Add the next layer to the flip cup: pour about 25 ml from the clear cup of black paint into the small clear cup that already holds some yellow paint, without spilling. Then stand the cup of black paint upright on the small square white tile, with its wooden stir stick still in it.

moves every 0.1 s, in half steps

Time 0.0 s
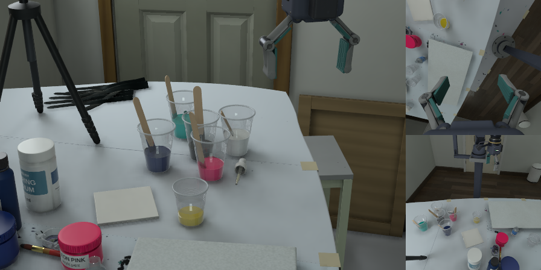C526 R538581459499600501598501521096e604489461

R500500500500500500460
R496504507502498501460
R493508519504496502460
R486514538508490502500
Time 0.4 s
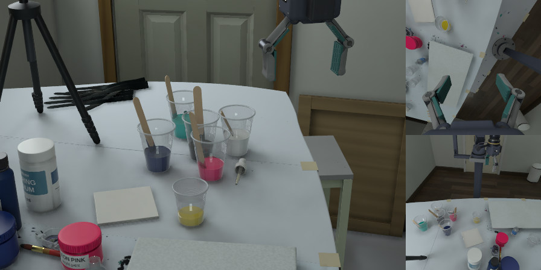C526 R537583462498600503597501524087e604490461

R476524557513484504460
R465532579517480506460
R458540598521476506460
R454542606523472507460
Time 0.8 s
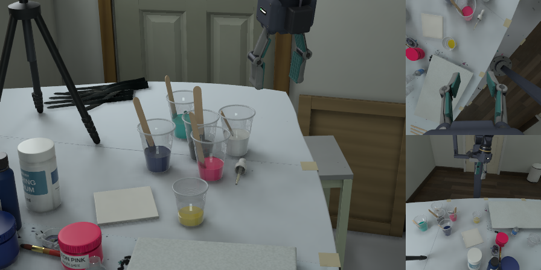C526 R529591481493598516592500540055e596493464

R453544608524472510461
R453544608524472510500
R454544611525470508500
R454542611525470508500
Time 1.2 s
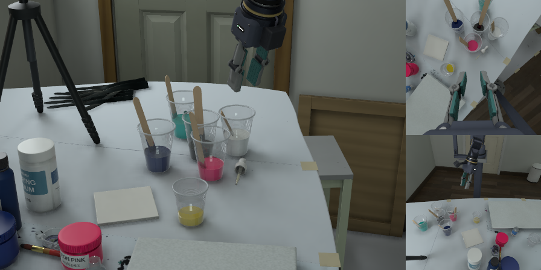C526 R518601505482594530580496559025e586500471

R453542608524472510500
R456538597522474509500
R463532582521478508500
R473524563514484507500
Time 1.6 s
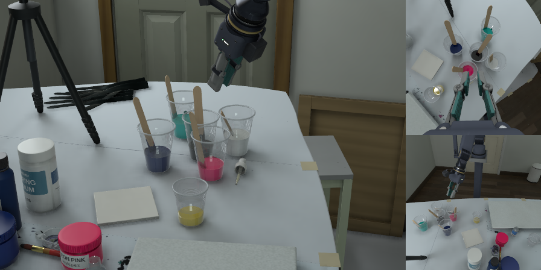C526 R509609526471587540569490572017e577510478

R482514540509488504500
R489506521507494504500
hold
hold
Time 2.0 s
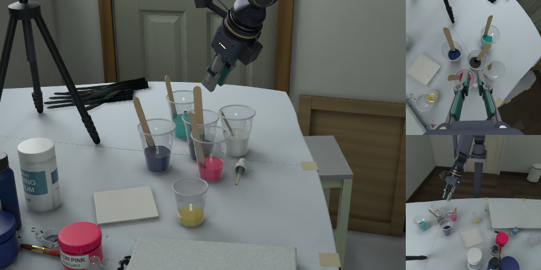C526 R507610530468585542566488574017e575513480

R500502500
R496510504500498500500
R490524506
R481544511500498500500
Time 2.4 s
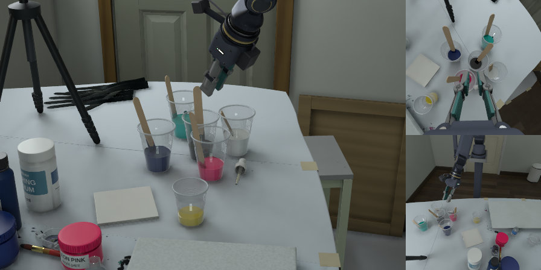C526 R506614531468585542565488575017e574515481

R473562518500496500500
R469574522500494500500
R469576522499494502500
R472566520
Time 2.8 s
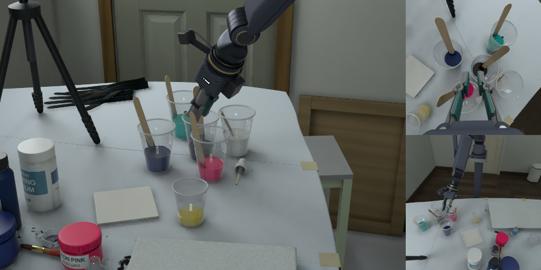C526 R499630535466585540563489577017e567528486

R478554518502498501500
R483540516
R487528513
R491518509
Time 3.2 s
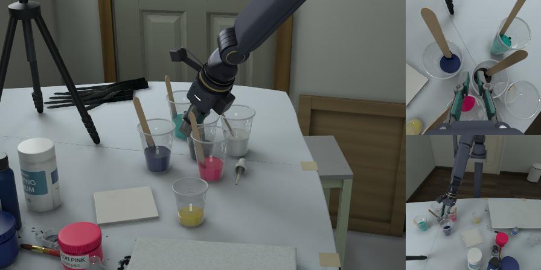C526 R495639538466585540562488578017e563539490

R496512507
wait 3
R500500500500500500483
hold
hold
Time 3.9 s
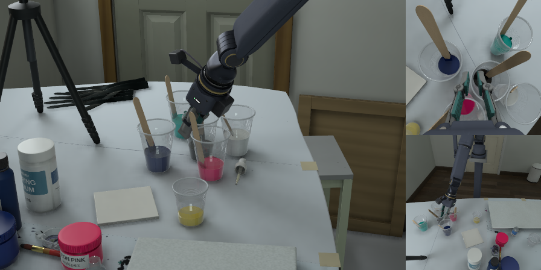C526 R495639539466585540562488578017e563540490

hold
hold
hold
hold
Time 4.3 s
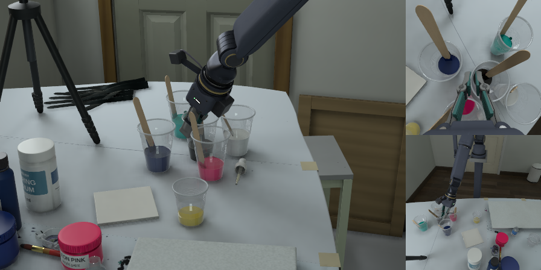C526 R495640539466585540562488577008e563540490

hold
hold
hold
R500496500
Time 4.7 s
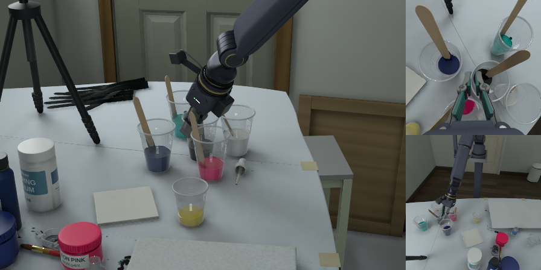C526 R495640539466585540562488578007e563540490

R500490500
R500478500
R500464500e509474496
R498444499498504499500e512462495
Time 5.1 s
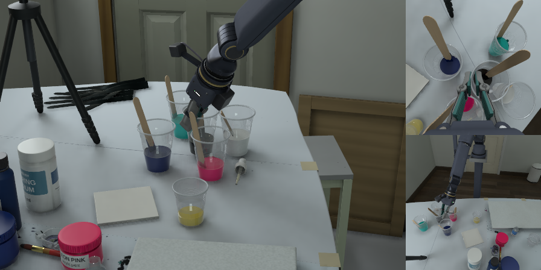C526 R495635539466585540562488577007e564537490

R498424499498506499500
R496412500500508500500
R492410498500512500500
R482414491500514500500
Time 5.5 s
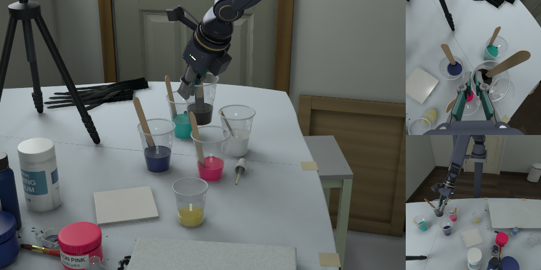C526 R494616539468585542567489573007e568526488

R470428479500518500500
R462446465499522502500
R454464453499526502500
R453480443498528504500
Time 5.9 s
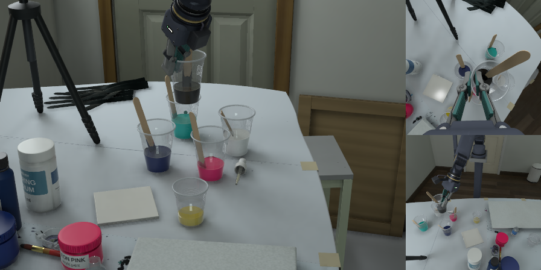C526 R486603531475585546579490561007e566527482

R458490437498530508500
R467496437496530512500
R473500437494530513500
R478502437493532514500
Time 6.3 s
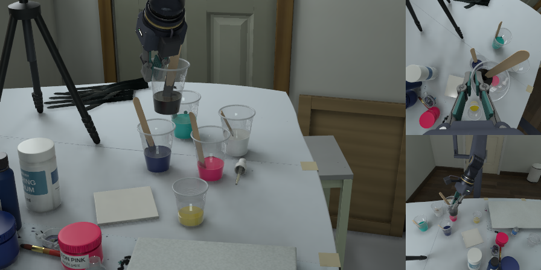C526 R478602517480585548591498541007e560535473

R481506435493530514500
R487514436492528516500
R493524434492526521500
R499538435493524523500
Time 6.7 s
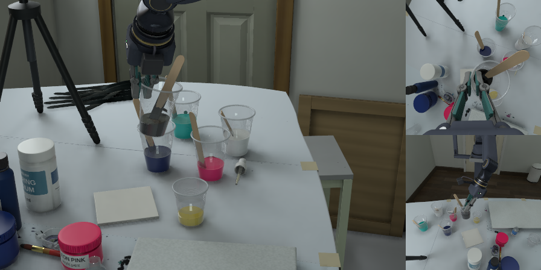C526 R475605503479586547597513519007e559537465

R506548434494520526500
R510552436495518529500
R512552444494516530500
R513544455494512530500
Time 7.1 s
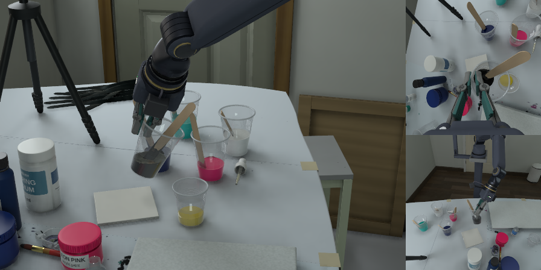C526 R477617489467582547594535505007e560534452

R513534469496508531500
R512524481495504533500
R511516492495502533500
R513508497497502532500
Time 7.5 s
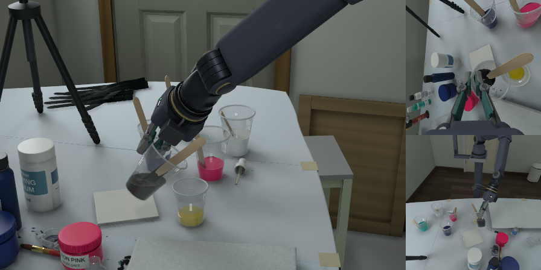C526 R480623484449573546582557499007e563534438

R512504499497502532500
R509502500497500528500
R508502502499500524500
R506500501500500518500
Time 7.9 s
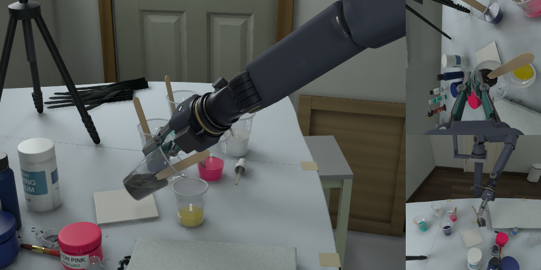C526 R482624484435561544568574497007e567544422

R503500499499500511500
R503502499499500506500
R502500501
hold
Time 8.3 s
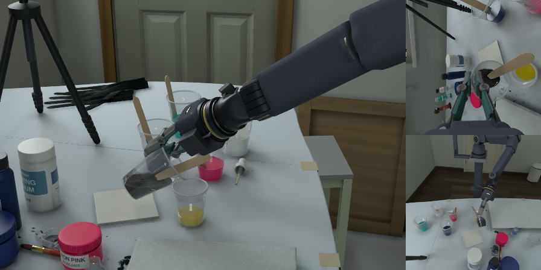C526 R483624484431558544563578497007e568548418

hold
hold
hold
hold
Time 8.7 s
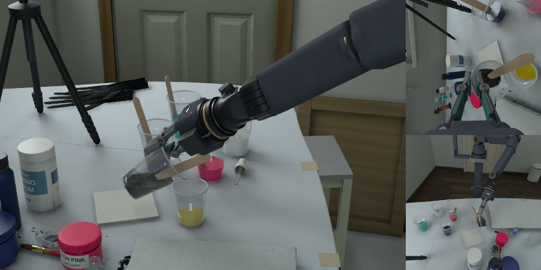C526 R483624484431558544563577497007e568548419

hold
hold
hold
hold
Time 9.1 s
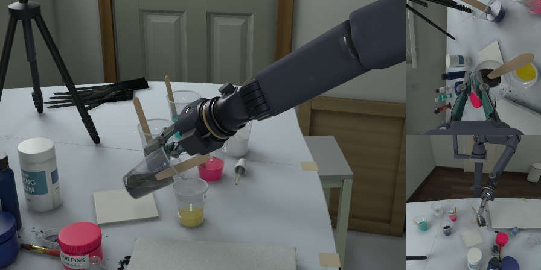C526 R483624484431558544563577497007e568548419

hold
hold
hold
hold
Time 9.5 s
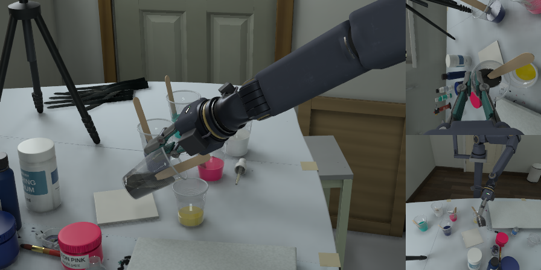C526 R483624484431558544563577497007e568548419

hold
hold
hold
hold
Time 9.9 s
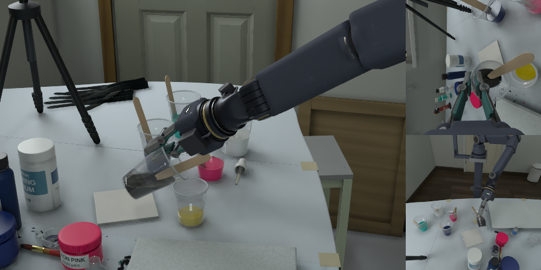C526 R483624484431558544563577497007e568548419

hold
hold
hold
hold
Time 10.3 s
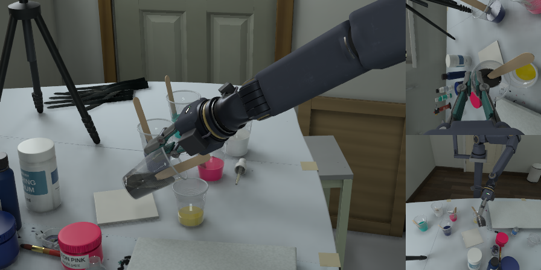C526 R483624484431558544563577497007e568548419

hold
hold
hold
hold
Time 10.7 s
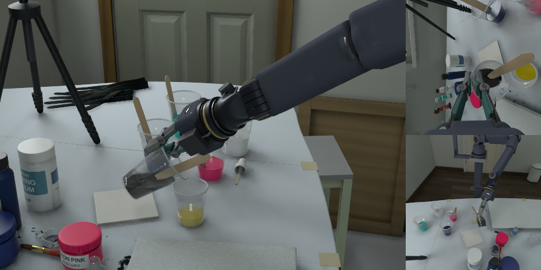C526 R483624484431558544563577497007e568548419

R503500499501500503500
R503502499501500507500
R505502498499500511500
R508500497499500515500
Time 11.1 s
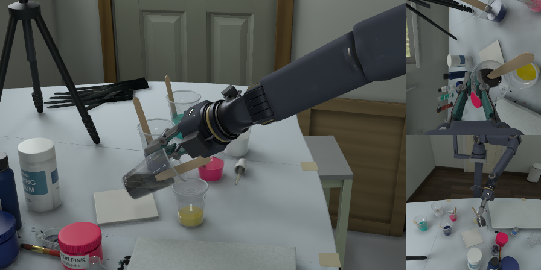C526 R484624484429555544560580497007e569552416

R509498500497500519500
R509496500499502520500e514538476
R509496500500502518500e513538478
R511496501498500517500
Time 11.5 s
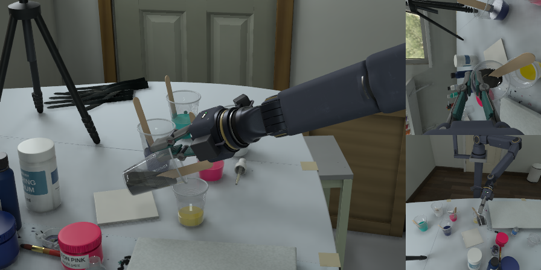C526 R486623484422545544548588496007e572560410

R507496499499498515500
R504496500498500513500
R504496502500500509500e504508497
R504498502499500506500e500498500
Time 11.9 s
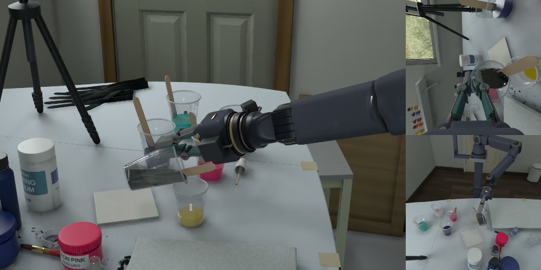C526 R487622484418537543539592495007e574565408

R504498500500500504500e500498500
R504500500500500504500e500498500
R503500499500500504500e499498502
R502498501500500504500e499498502
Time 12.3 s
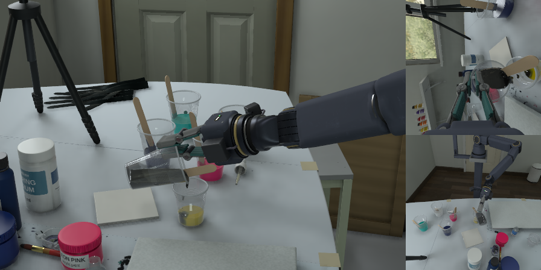C526 R488622484416534543536593495007e574565408

R502498501500500504500e499498502
R502500501497500505500e499498502
R502500501498500504500e498498504
R504498502500500504500e499496502
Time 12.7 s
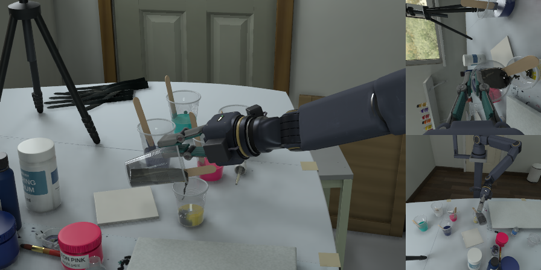C526 R488622484415532543532594494007e573564408

R504498500500500504500e498496504
R503500499500500504500e498496504
R500500500500500504500e496496503
R500498500500500504500e496494504
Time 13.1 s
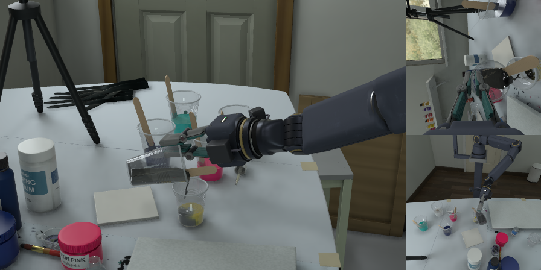C526 R489622484414529543529596494007e573564409

Re496492504
R502500501499500502500
Re498494504
hold
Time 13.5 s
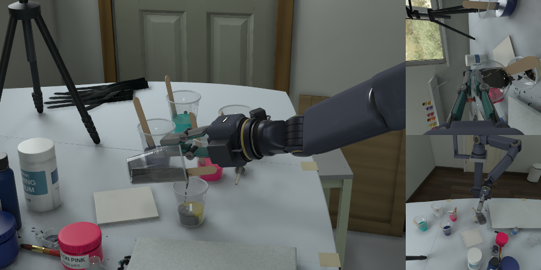C526 R489622484414527543527596494007e572562410

hold
hold
hold
hold
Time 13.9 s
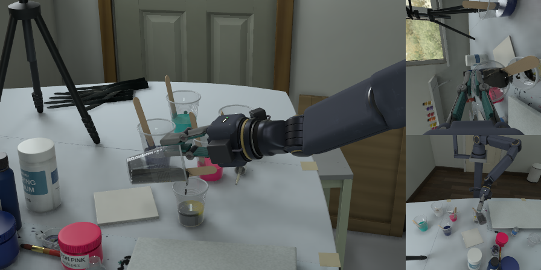C526 R489622484414527543528596494007e572562410

hold
hold
hold
hold
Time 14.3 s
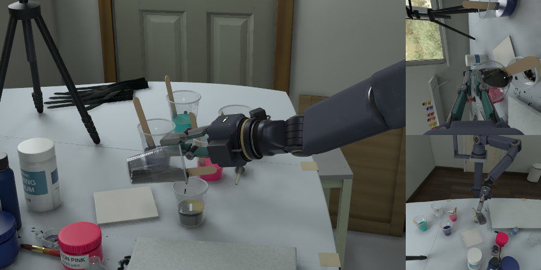C526 R489622484414527543528596494007e572562410

hold
hold
hold
hold
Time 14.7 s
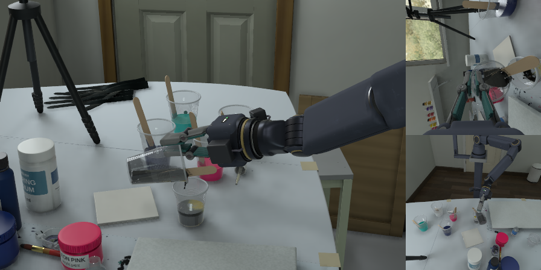C526 R489622484414527543528596494007e572562410

hold
hold
hold
hold
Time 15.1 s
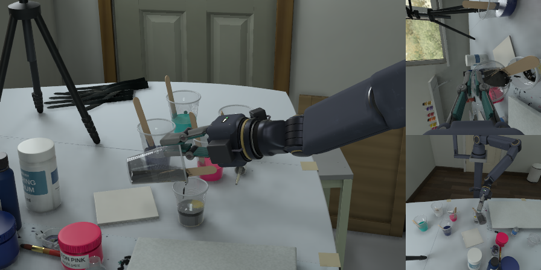C526 R489622484414527543528596494007e572562410

hold
hold
hold
hold
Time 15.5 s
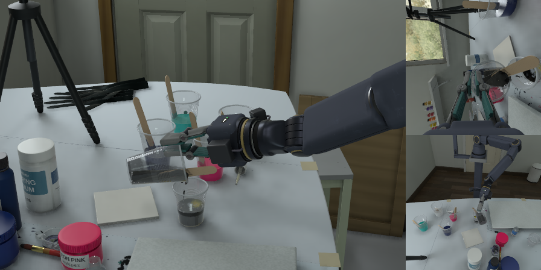C526 R489622484414527543528596494007e572562410

hold
hold
hold
hold
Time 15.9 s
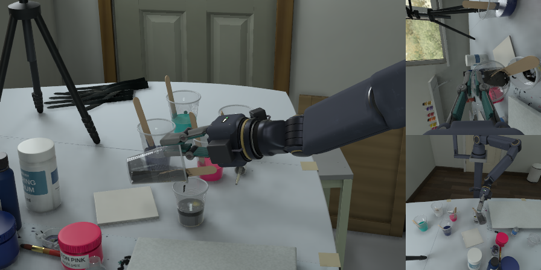C526 R489622484414527543528596494007e572562410

hold
hold
hold
hold
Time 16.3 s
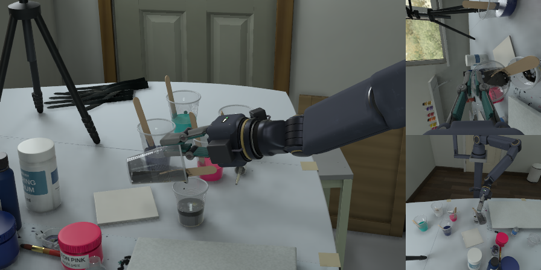C526 R489622484414527543528596494007e572562410

hold
hold
hold
hold
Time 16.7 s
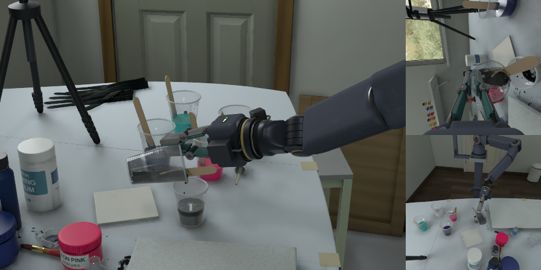C526 R489622484414527543528596494007e572562410

hold
hold
hold
hold
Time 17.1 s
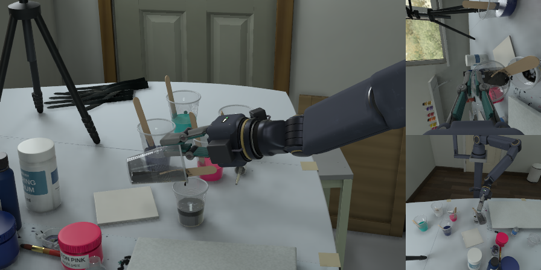C526 R489622484414527543528596494007e572562410

hold
hold
hold
hold
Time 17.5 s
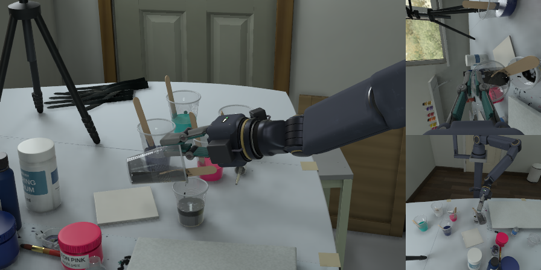C526 R489622484414527543528596494007e572562410

hold
hold
R498500499500500496500e497488505
R496502500500500491500e492474512
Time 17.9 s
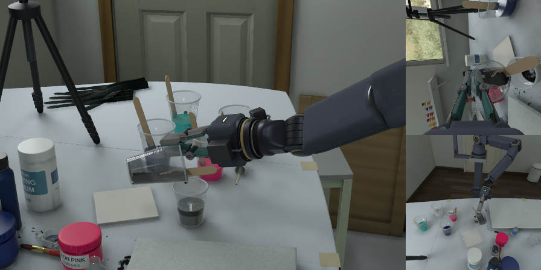C526 R489622484414529543529596494007e572561410

R490506497502500483500e487460521
R486508497504500475500e488454523
R485506499502500470500
R483506498502500465500
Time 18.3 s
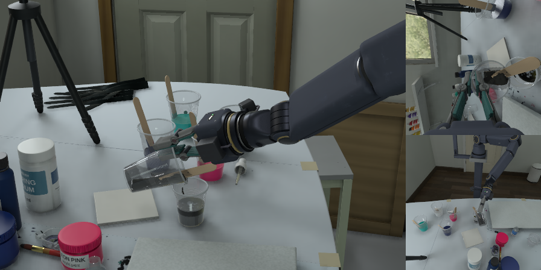C526 R486623484421542544545589495007e569552415

R483504498503500463500
R483500498503500463500
R486498497503498463500
R485496499504498466500
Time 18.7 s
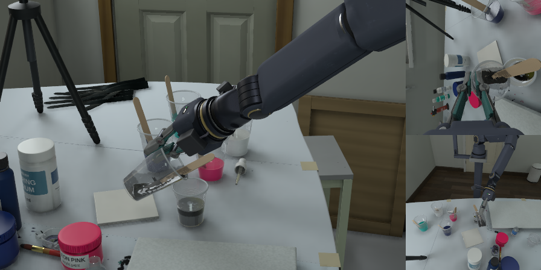C526 R482624483435562545568573498007e566541424

R485496499504496469500
R487498500504492469500
R486500502505484471500
R485500504507478477500
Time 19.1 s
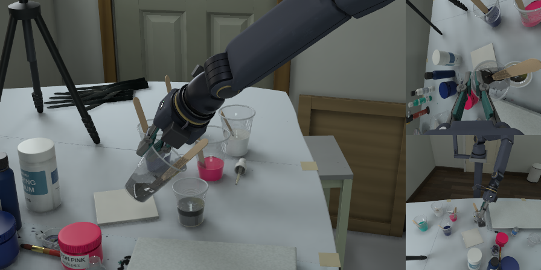C526 R479623484449574544584555506007e563536436

R484500505508474479500
R482500504508470479500
R482502504508470479500
R484504505507472481500
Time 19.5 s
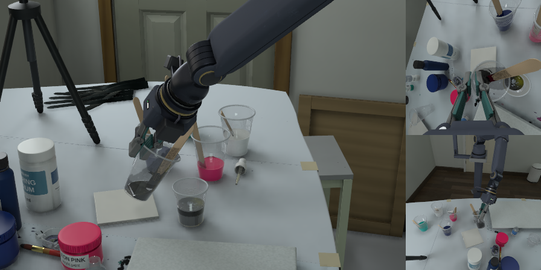C526 R475623485452579538588539528007e561534447

R485502504507472481500
R485502504508470479500
R484504505507470481500
R483506507509470482500
